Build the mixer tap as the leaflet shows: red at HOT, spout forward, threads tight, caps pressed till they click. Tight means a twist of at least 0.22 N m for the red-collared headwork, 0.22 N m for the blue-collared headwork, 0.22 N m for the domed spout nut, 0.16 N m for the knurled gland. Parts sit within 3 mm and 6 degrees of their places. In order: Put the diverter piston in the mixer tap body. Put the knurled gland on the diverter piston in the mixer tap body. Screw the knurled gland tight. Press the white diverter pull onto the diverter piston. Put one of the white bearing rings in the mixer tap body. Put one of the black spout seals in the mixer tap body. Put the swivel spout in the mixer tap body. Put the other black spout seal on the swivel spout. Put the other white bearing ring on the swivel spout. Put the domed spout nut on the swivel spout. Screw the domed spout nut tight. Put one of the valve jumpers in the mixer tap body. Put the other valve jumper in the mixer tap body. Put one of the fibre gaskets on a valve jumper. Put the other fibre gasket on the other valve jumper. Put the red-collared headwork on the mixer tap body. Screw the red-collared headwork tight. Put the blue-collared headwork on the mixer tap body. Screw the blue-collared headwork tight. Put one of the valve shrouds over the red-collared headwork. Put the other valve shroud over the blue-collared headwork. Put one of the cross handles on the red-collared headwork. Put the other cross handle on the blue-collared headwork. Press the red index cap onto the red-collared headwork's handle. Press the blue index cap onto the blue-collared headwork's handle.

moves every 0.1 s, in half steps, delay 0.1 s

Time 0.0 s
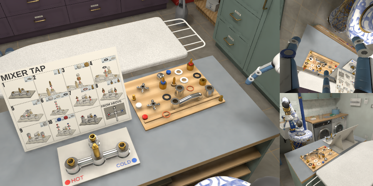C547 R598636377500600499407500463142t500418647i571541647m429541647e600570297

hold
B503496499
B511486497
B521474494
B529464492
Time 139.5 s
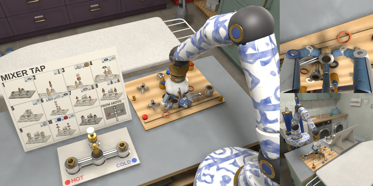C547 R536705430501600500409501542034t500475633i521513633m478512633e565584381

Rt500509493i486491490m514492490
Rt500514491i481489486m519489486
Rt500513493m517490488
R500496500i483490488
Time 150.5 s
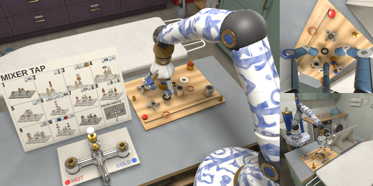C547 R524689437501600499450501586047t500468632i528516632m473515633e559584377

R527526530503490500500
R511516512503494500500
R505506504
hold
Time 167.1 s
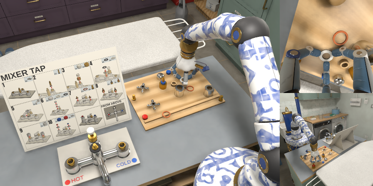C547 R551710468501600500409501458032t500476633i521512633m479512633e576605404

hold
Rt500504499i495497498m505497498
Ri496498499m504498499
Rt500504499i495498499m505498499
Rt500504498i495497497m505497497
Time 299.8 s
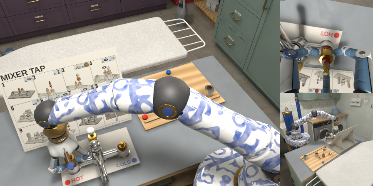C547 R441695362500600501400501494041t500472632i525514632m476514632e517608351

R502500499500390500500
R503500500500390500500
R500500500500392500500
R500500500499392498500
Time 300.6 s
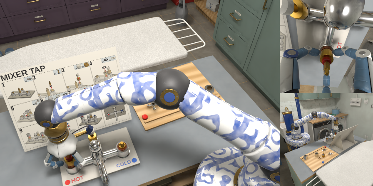C547 R441696362501600501508501400041t500472632i525514632m476514632e519610360

R500500500500392500500
R500498500500398500500
R500500500500434500500
hold
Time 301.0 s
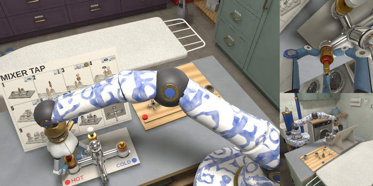C547 R441696362501600501575500434040t500472632i524515632m476514632e519613363

hold
hold
Rt500503500i498498500m502499500
Rt500505500i496497500m504497500
hold
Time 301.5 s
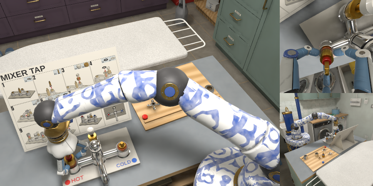C547 R441696362501600501582500443040t500473632i524514632m476514632e519613364

Rt500503500i496498500m504498500
Rt500502500i499500500m504498500
Rt500498500m501500500
Rt500503498i493496496m507496496
Rt500507496i487492492m512493492
Rt500505498i491495495m508495495
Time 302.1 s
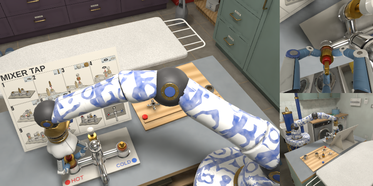C547 R441696362501600501582500442031t500476632i521512633m480511632e519613364

R500498500500514500500t500505497i490495494m509495494
R500498500500532500500t500506497i488494493m511495493
R500498500500554500500t500507496i487493492m512494492
R501498502500570500500m511493493
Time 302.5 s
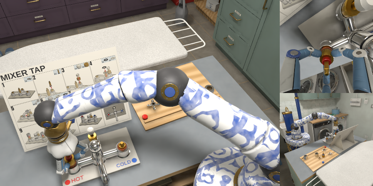C547 R441696362501600501575500434028t500478631i520511632m482511632e519613363

R500498500500586500500t500507496m512492492
R500498500500598500500t500509495i485493490m514491491
R500498500500604500500t500510494i483492488m515491489
R500498500500606500500t500511494i482491488m516490489
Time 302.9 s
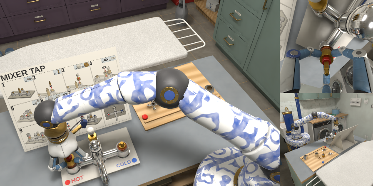C547 R441696362501600501525501403028t500478631i520510632m482511631e519611360

R502498499500606500500
R502498499500606500500i482492488
R502498499500606500500
R502498499500604500500
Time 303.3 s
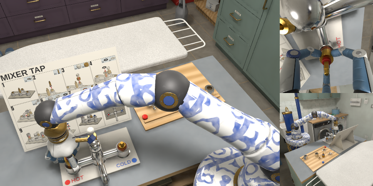C547 R441696362500600501450501413028t500478631i520510632m482511632e518609357

R502498499500604500500
R502498499500606500500
R502498499500606500500
R500498500500606500500
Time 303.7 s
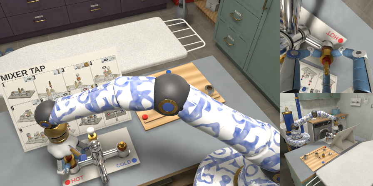C547 R441696362501600501404501471028t500478631i520510632m482511632e518608352

R499498498500606500500
R499498498500604500500
R499498498500604500500
R499498498501604502500
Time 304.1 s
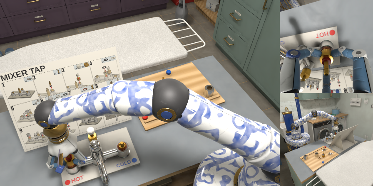C547 R441696362501600501411501546028t500478631i520510632m482511632e517608348

R500498500501606502500
R500498500500606500500e496500474
R499498498500606500500
R499498498501604502500
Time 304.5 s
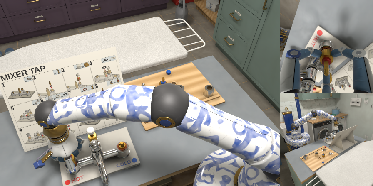C547 R441696362501600500468500595028t500478631i520510632m482511632e516608344

R500500500501604502500
R500500500500606500500t500511493i482493488m516489488
R498498501500606500500
R498498501500606500500
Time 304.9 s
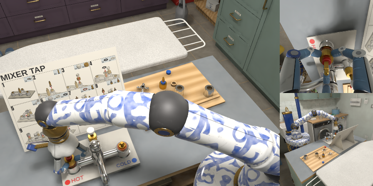C547 R441696362500600500542500591028t500478631i520510632m482511632e515609339

R500500500500606500500
R500500500500598500500
R500498500502562499500
R500498500502524499500
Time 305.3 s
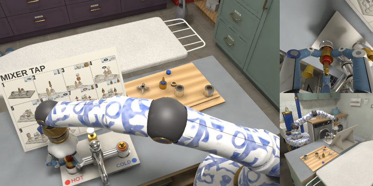C547 R441696362500600500592500538028t500478631i519511632m482511632e514610336

Rt500509494i484494490m514490490
Rt500507496i487496493m510492493
R500498500500500500500
hold
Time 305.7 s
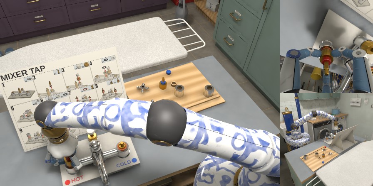C547 R441696362501600500596499528028t500478631i519511632m481511632e514610335

R500498500500498500500t500503498i493497497m506496497
R500498500500494500500t500499500i500499500m501500500
R500500500500490500500i501500500m500501500
R500500500500488500500t500499500i501500500m499501500
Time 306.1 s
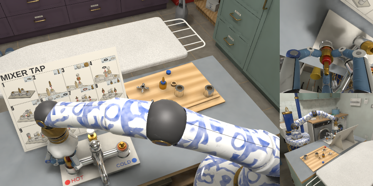C547 R441696362501600500595499530029t500477631i520512632m480511632e514610335

R500500500500482500500t500498499i502500499m499501499
R500500500500472500500t500497500i502501500m498501500
R501500502500448500500t500496500i504502499m497502499
R501500502500418500500
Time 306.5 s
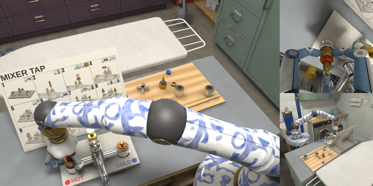C547 R441696362501600500590499543034t500475631i522512632m479512632e514610336

R500498500498398501500i502501500m498502500
R500498500498392501500t500499501
R500498500500390500500
R500500500500392500500
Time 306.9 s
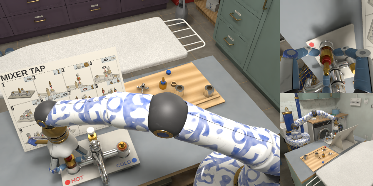C547 R441696362501600500544500590041t500472632i525514632m476514632e515609340

R501500502500392500500
R501500502500390500500
R500498500500390500500
R499498498500392500500
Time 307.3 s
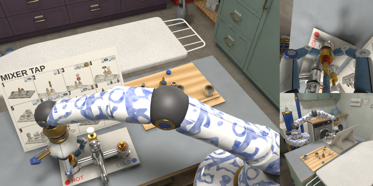C547 R441696362501600501467499594041t500472632i525514632m476514632e516608344

R501500502500390500500
R501500502500390500500
R502498499499390498500
R502498499499392498500
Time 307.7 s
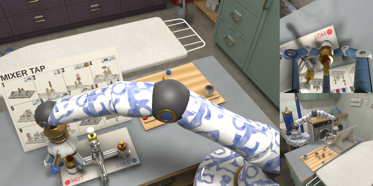C547 R441696362500600501409500542041t500472632i525514632m476514632e517608348

R500500500500392500500
R500500500500390500500
R500500500500390500500
R501500502500392500500
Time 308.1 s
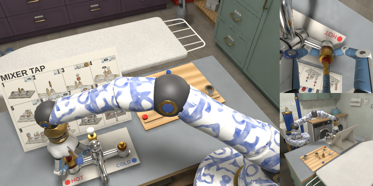C547 R441696362500600501406501465041t500472632i525514632m476514632e518608353

R500500500500390500500
R500500500500390500500
R500500500500390500500e502506513
R502498499500392500500
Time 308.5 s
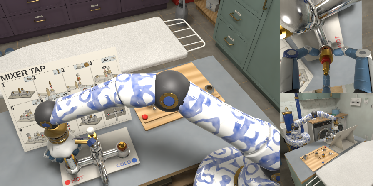C547 R441696362500600501459501409041t500472632i525514632m476514632e518609357

R502498499500392500500
R501500502500390500500
R500500500500390500500
R500500500500392500500
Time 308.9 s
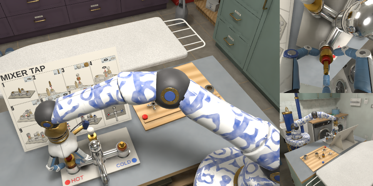C547 R441696362500600501537500407041t500472632i525514632m476514632e519611361

R500498500500416500500
R501500502500456500500
hold
hold
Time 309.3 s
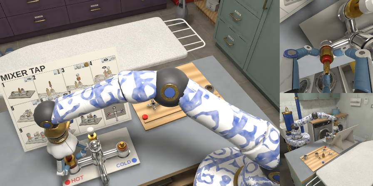C547 R441696362501600501582500443040t500472632i524514632m476514632e519613363

hold
Rt500505501i496498501m504498501
hold
Rt500505500i496498500m504497500
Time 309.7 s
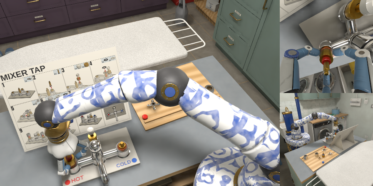C547 R441696362501600501582500443037t500474633i523513633m477513633e519613363

Rt500504500i495497500m504497500
Rt500498500i495497500m502498500
Rt500501498i496498498m504498498
Rt500507495i490495493m510494493
Rm511494492
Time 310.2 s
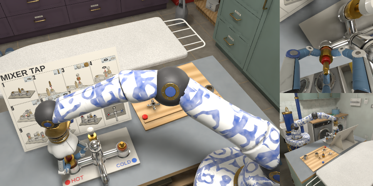C547 R441696362501600501582500443030t500476633i519511633m480511633e519612363

R498498501500508500500t500508496i489494492m512493492
R500498500500522500500t500508496i488493492
R500498500500542500500m512492492
R500498500500562500500
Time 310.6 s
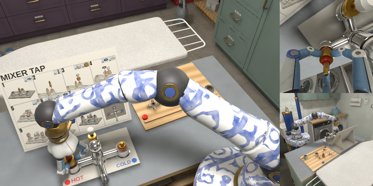C547 R441696362501600501575500434028t500478632i519510632m481511632e519612363

R500498500500580500500
R500498500500592500500t500509495i486492491m514491491
R500498500500600500500t500510494i485491489m515490489
R500498500500604500500t500512493i483490487m517489487
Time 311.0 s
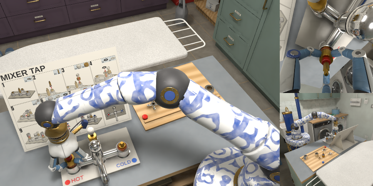C547 R441696362501600501525500403028t500478632i519510632m481511632e519611361

R500498500500606500500
R500498500500606500500m517490488
R500498500500606500500
R500498500500606500500
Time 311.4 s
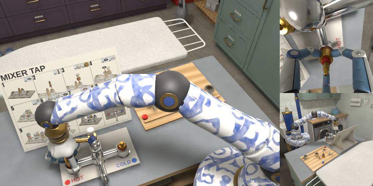C547 R441696362500600501451501413028t500478632i519510632m481511632e518609357

R500498500500606500500
R500498500500606500500
R500498500500606500500
R500498500500604500500
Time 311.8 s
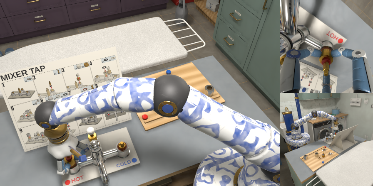C547 R441696362501600501404501472028t500478632i519510632m481511632e518608352

R500498500500604500500
R500498500500604500500
R500498500500606500500
R500498500500606500500
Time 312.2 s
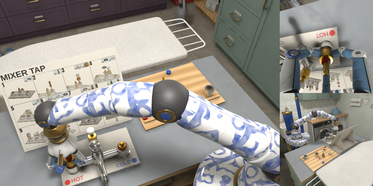C547 R441696362501600501411501545028t500478632i519510632m481511632e517608348

R500498500501606502500
R500498500501604502500
R500498500500606500500
R500498500500606500500
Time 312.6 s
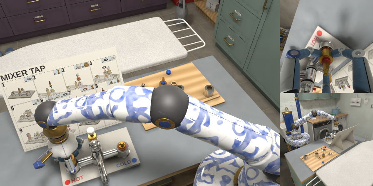C547 R441696362501600500467500594028t500478632i518510632m481511632e516608344

R502498499500606500500
R502498499500606500500
R500498500500604500500
R500498500502604499500
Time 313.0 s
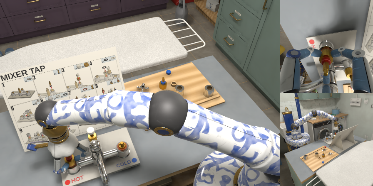C547 R441696362501600500542500591028t500478632i519510632m481511632e515609340

R499498498502606499500
R499498498500606500500
R500498500501582502500
R500498500501542502500
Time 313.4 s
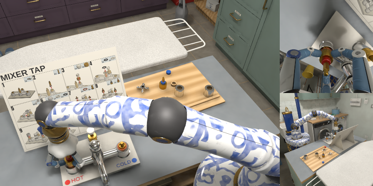C547 R441696362500600500593500538028t500478632i518511632m481511632e514610337

hold
hold
R499498498502494499500t500508495i487492491m513491491
R499498498502490499500t500503498i495497497m505497497
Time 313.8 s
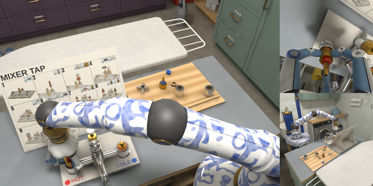C547 R441696362500600500596500528028t500478632i518511632m481511632e514610335

R499498498500488500500t500499500i501500500m500501500
R500498500500484500500t500498500i501500500m499501500
R500498500500474500500t500498500i502500500m499501500
R500500500500460500500t500497500i502500500m498501500
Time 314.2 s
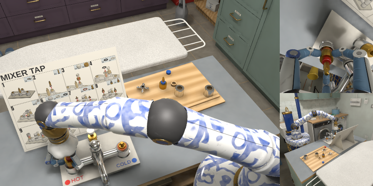C547 R441696362500600501593500537032t500476632i520512633m479512632e514610336

R500500500500432500500t500496500i504502500m496502500
R501500502500406500500i504502500
R501498502500394500500
R500500500500392500500t500499501m499501500
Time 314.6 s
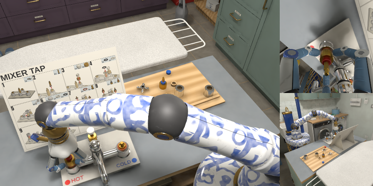C547 R441696362500600501561499579039t500472632i524514633m476513633e515609338

R500500500500390500500
R500500500500390500500e501498514
R502498503500390500500
R502500499499392498500
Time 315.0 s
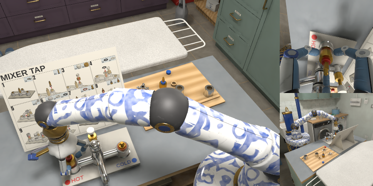C547 R441696362500600501486499599041t500472633i525514633m475514633e516608342

R500500500500390500500
R500500500500390500500
R500498500500392500500
R500498500500392500500
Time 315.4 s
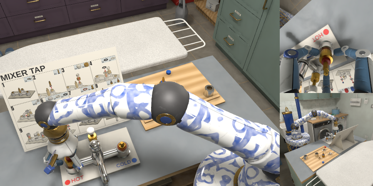C547 R441696362500600501420500559041t500472633i525514633m475514633e516608346

R500500500500390500500
R503500500500390500500
R503500500500392500500
R500498500500392500500
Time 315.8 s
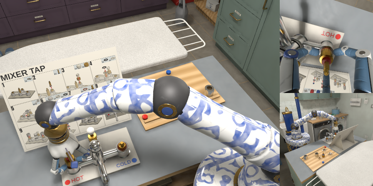C547 R441696362500600501401500484041t500472633i525514633m475514633e517608351

R500500500500390500500
R500500500500390500500
R500500500500392500500
R500498500500392500500
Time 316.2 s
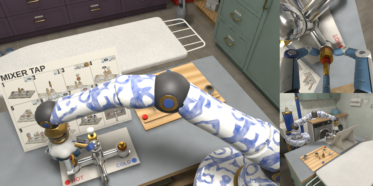C547 R441696362500600501442501418041t500472633i525514633m475514633e518609355

R500498500500392500500
R500500500500390500500
R500500500500390500500
R500500500500390500500
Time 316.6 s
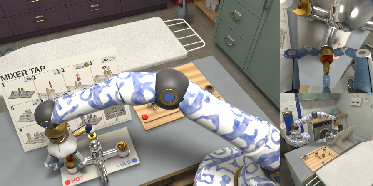C547 R441696362501600501517500401041t500472633i525514633m475514633e519611360

R501498502500390500500
R500500500500398500500
R500500500501436502500
R501500502501474502500
